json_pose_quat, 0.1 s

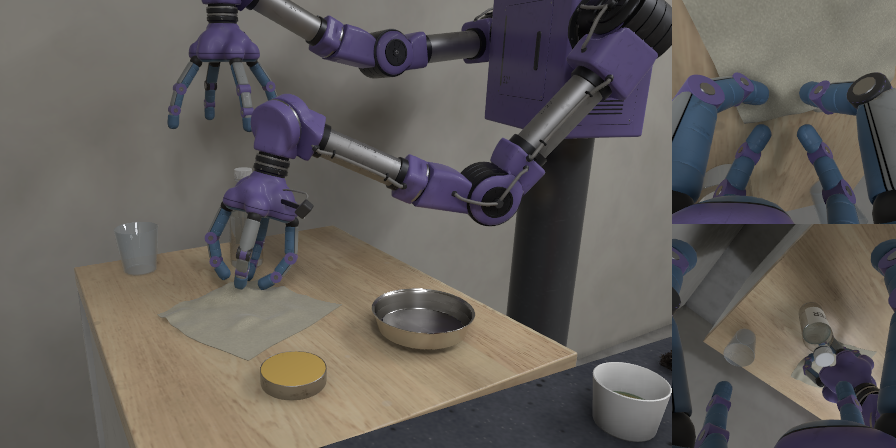R 737 0 275, 0 0 -100, -36 93 0, 195, tips 0 -110 179, 109 0 179, 0 109 179, -109 0 179. L 717 250 32, 27 14 -95, 19 96 19, 49, tips 0 35 179, 34 0 179, 0 -34 179, -34 0 179. Camera 721 1176 401, -17 -94 -29, -99 17 0
{"right": {"position": [0.737, 0.000, 0.275], "rotation": [0.000, -0.183, 0.983, 0.000], "gripper": 0.195, "thumb": [0.000, -0.110, 0.179], "index": [0.109, 0.000, 0.179], "middle": [0.000, 0.109, 0.179], "ring": [-0.109, 0.000, 0.179]}, "left": {"position": [0.717, 0.250, 0.032], "rotation": [0.129, 0.107, 0.982, 0.085], "gripper": 0.049, "thumb": [0.000, 0.035, 0.179], "index": [0.034, 0.000, 0.179], "middle": [0.000, -0.034, 0.179], "ring": [-0.034, 0.000, 0.179]}}

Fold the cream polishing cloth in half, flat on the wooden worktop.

{"left": {"position": [0.717, 0.249, 0.025], "rotation": [0.135, 0.107, 0.982, 0.082]}}
